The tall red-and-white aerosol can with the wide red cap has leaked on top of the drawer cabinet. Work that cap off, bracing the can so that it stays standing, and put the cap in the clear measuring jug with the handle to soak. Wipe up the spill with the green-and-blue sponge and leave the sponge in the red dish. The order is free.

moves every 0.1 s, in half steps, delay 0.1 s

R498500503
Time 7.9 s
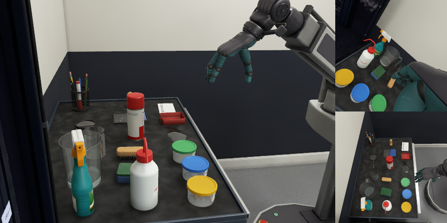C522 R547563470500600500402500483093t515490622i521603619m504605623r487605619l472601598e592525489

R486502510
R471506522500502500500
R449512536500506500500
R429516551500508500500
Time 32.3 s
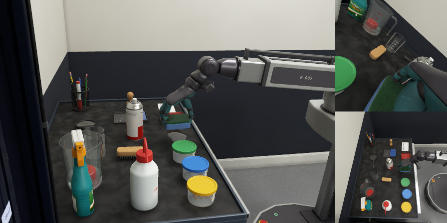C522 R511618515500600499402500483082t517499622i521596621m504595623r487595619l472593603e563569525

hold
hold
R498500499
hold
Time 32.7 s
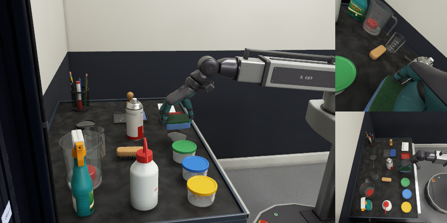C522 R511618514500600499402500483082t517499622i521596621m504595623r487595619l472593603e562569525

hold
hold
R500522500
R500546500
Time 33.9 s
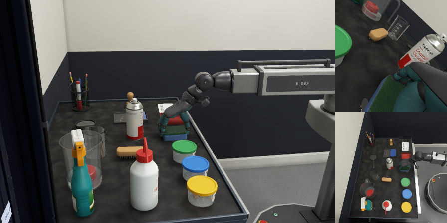C522 R509635527500600499402500483082t517499622i521596621m504595623r487595619l472593603e560583535

R516502544
R535500523
R535500487
R522502457
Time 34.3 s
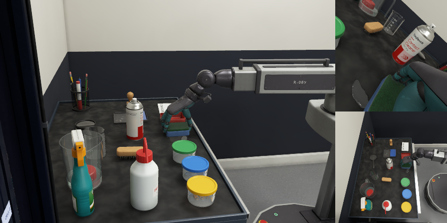C522 R514635532500600499402500483082t517499622i521596621m504595623r487595619l472593603e566583539

R514502440
R510502439
R499502448
R488502468
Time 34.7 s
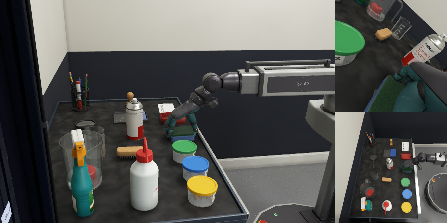C522 R517635520500600500401500483082t517499622i521596621m504595623r487595619l472593603e568583529

R482500505
R479500539
R481502560
R486500563
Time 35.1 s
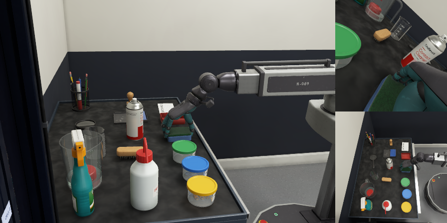C522 R513635525500600499402500483082t517499622i521596621m504595623r487595619l472593603e564584534

R491482552
R493458539
R495434521
R497424515
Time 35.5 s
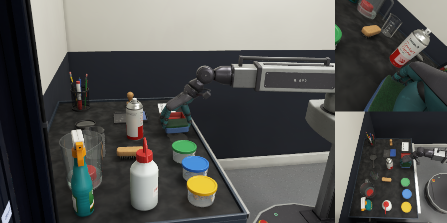C522 R512627534500600499402500483082t517499622i521596621m504595623r487595619l472593603e563577541

R494438544
R490462580
R486480599
R487488598
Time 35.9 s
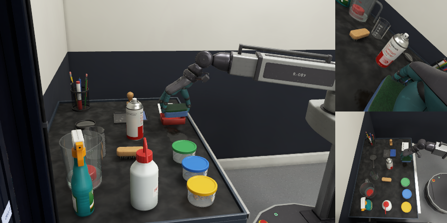C522 R510617548500600499402500483082t517499622i521596621m504595623r487595619l472593603e561569552

R489492577
R491494552
R494496527
hold
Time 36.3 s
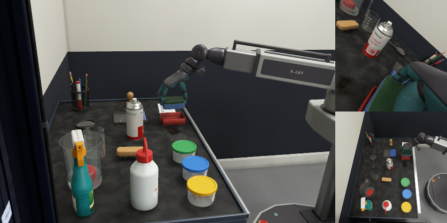C522 R508616560500600499402500483082t517499622i521596621m504595623r487595619l472593603e559567562

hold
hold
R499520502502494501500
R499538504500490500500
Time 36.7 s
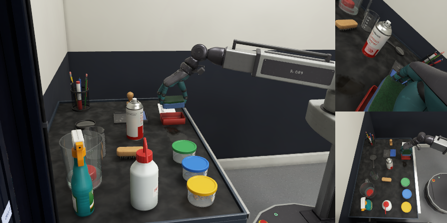C522 R508617560500600500402500481082t517499622i521596621m504595623r487595619l472593603e559569563

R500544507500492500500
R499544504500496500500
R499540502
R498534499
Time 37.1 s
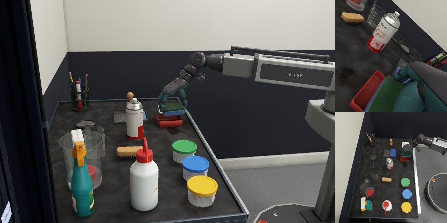C522 R508626561500600500403500477082t517499622i521596621m504595623r487595619l472593603e558576564

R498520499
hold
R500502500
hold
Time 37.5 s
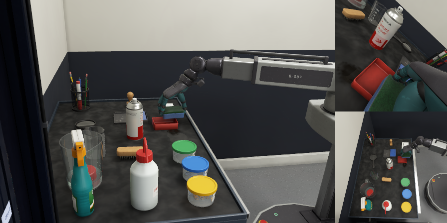C522 R508629561500600500403500477082t517499622i521596621m504595623r487595619l472593603e559578564

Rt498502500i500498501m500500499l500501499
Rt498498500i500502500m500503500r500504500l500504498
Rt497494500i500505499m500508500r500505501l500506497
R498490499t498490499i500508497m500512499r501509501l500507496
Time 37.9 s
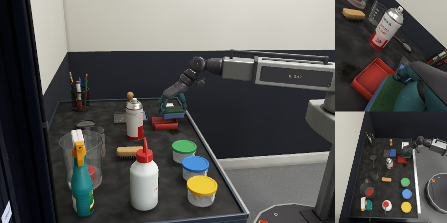C522 R509629561500600500403500477088t515496622i521599620m504599623r487599619l472597601e559578564

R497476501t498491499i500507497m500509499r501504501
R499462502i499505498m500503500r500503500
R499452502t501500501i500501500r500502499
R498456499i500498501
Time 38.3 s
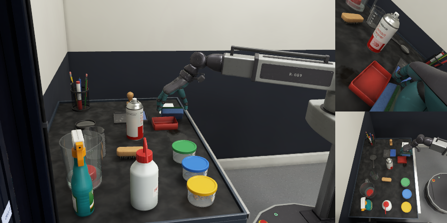C522 R508621561500600500403500477093t514487621i521606618m504606623r488604620l472601598e559572564

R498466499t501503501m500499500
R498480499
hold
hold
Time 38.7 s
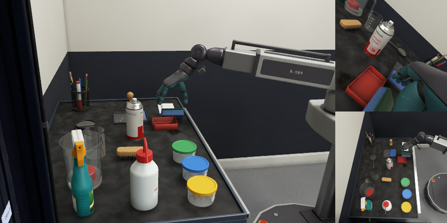C522 R508616561500600500403500477093t515490622i521604619m504605623r488606619l472602598e558568564

hold
R498502506492500497500
R497502512485502497500
R496502517476504496500
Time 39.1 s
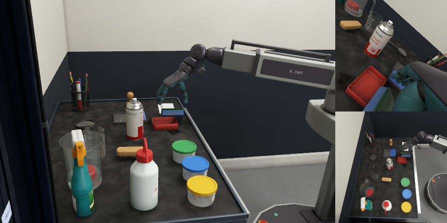C522 R508617562501600495403500478093t515490622i521604619m504605623r488606619l472602598e558569567

R495504521467504495500
R496506524463504494500
R498508525464506493500
R496508524462506492500
